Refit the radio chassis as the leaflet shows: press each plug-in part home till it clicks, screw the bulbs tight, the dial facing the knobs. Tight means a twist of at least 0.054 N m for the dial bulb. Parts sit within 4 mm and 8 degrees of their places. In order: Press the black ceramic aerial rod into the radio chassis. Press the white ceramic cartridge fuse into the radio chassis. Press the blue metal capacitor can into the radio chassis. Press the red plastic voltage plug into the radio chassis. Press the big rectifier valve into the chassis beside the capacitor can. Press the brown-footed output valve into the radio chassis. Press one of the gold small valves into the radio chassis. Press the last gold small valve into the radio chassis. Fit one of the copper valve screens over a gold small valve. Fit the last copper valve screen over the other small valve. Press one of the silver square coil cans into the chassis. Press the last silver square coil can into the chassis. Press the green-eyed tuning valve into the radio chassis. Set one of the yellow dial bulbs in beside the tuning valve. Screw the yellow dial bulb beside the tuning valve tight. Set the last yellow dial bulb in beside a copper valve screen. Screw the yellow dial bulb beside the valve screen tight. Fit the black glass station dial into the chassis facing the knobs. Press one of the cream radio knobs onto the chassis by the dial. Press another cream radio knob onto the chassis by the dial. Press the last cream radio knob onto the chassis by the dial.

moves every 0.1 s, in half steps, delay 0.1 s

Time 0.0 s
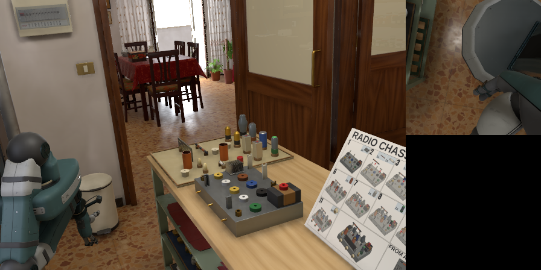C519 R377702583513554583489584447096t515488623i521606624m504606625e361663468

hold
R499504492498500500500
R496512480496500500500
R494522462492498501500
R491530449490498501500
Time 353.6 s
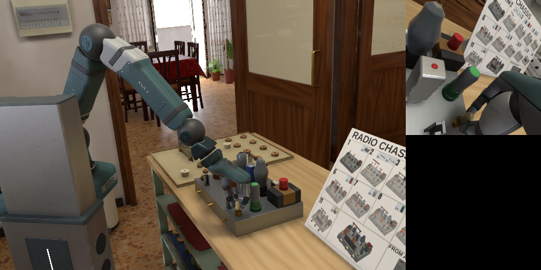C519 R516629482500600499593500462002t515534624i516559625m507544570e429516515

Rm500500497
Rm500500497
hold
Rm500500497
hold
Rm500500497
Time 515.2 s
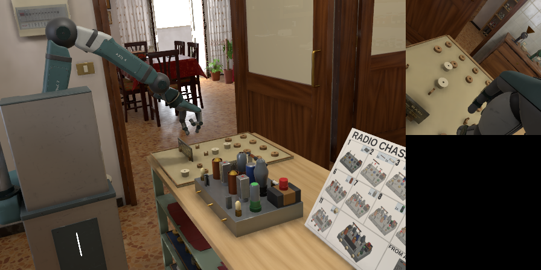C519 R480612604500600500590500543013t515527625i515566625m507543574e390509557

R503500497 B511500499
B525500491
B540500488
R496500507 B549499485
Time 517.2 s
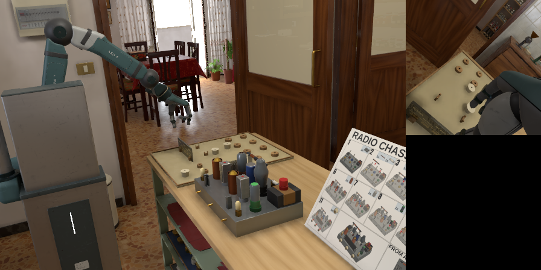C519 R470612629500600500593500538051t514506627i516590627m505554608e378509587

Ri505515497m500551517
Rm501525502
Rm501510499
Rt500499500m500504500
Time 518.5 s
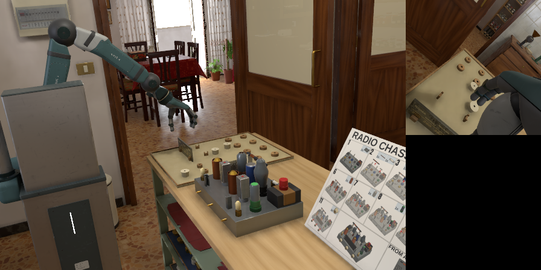C519 R471618629500600500593500538065t515507625i521587626m504589625e383511589

R505542503500500500500t500510500i500489500m500488500
R501536502t500509500i500488500m500488500
R500528502t500509500i500489500m500488500
R500520502t500509500i500494500m500495500
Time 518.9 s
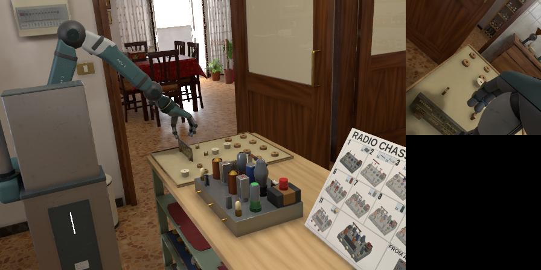C519 R472627630500600500593500538038t515519625i521572626m504573626e388513591

R501510502t500504500i500496500m500495500
R500504500m500499500
Rt500505498i500495499m500496499
Rt500502500i500499500m500499500
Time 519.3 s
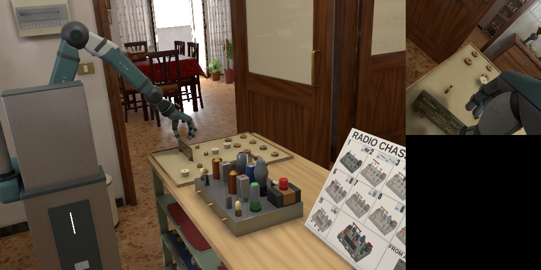C519 R472629630500600500593500538027t515525625i521566626m504568626e389513592

Rt500501500m500499500
R500504500i500502500
R500508498
R499512498
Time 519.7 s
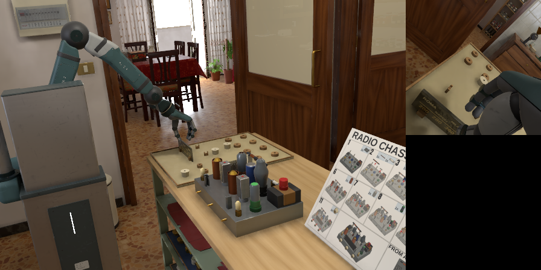C519 R472629630500600500593500538024t515527625i521566625m504567625e390514592

R498512500
R500512500
R500512500
R500512500
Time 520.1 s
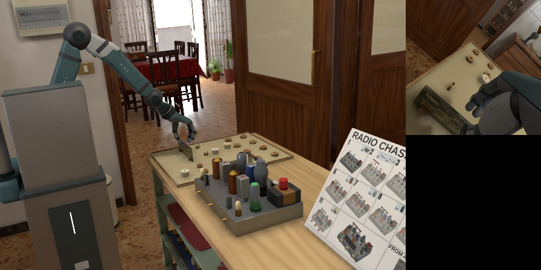C519 R472632630500600500593500538024t515527625i521566625m504566625e391515592

R500510502
R500510502
R500510500
R500506500
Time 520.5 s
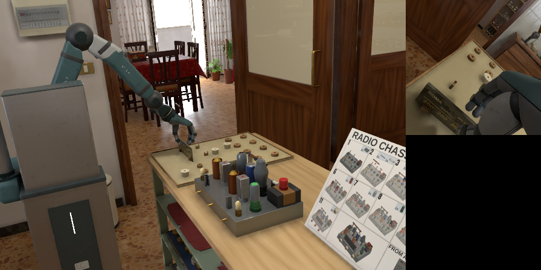C519 R471634630500600500593500538024t515527625i521566625m504566625e393515593

R500502500
hold
hold
Rt500506500i500496500m500495500
hold
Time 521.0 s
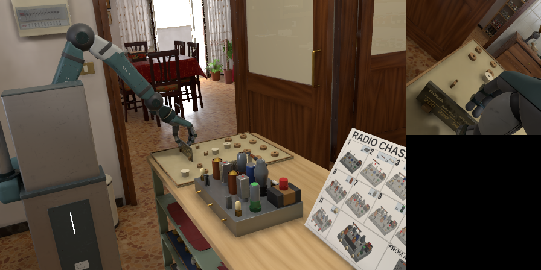C519 R471635630500600500593500538022t515528625i521566625m504565625e393515593

Ri500496500m500495500
Rt500505500i500496500m500495500
Rt500505500i500496500m500495500
Rt500505500i500496500m500495500
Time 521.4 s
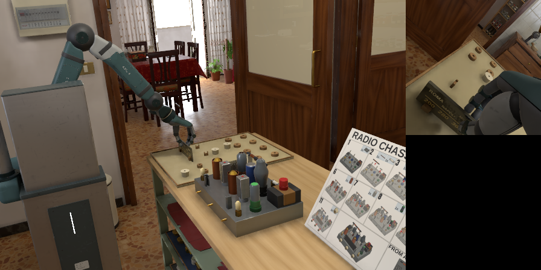C519 R471635630500600500593500538009t516535625i521560625m504559625e393515593

Rt500505500i500495500m500495500
Rt500505500i500495500m500495500
Rt499500500i500495500m500499500
Ri500495500m500500499
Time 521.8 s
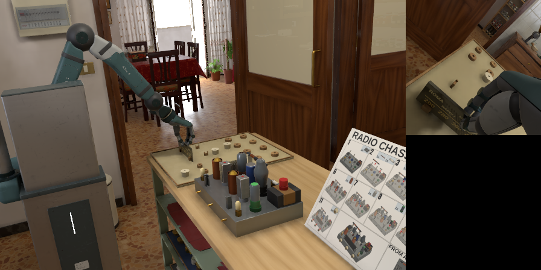C519 R471635630500600500593500538002t515538625i521555626m504555626e393515593

Rt500509497i500497498m500496498
Rt501517495i499494497m500494498
Rt502523491i499490495m500493497
Rt502521492m501492496
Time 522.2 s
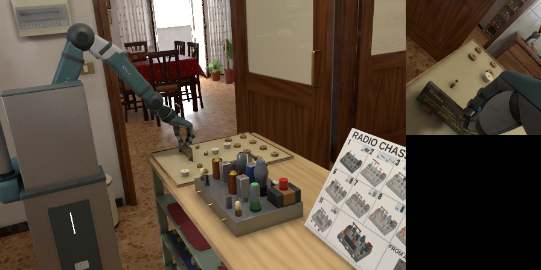C519 R471635630500600500593500538000t515540625i521555625m504555626e393515593

Ri499489495
R500498500
R500490500m500492496
R500480500
R500468500
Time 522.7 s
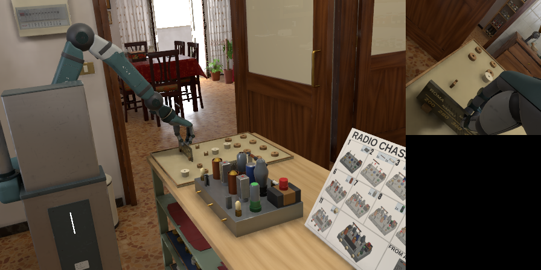C519 R472634630500600500593500538000t515540625i521554625m505555626e392515593

R500460500500500502500
R500452500
R498448500
R493446496
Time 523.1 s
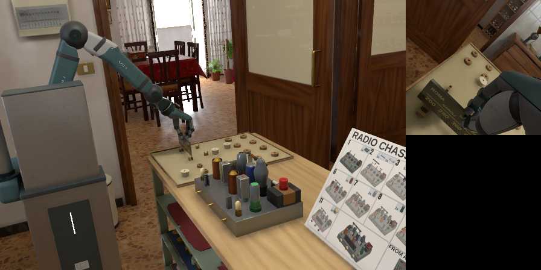C519 R471625630499600500593501538000t515540625i521555625m504555626e386512590

R487448493
R482450489
R476454488
R466462486
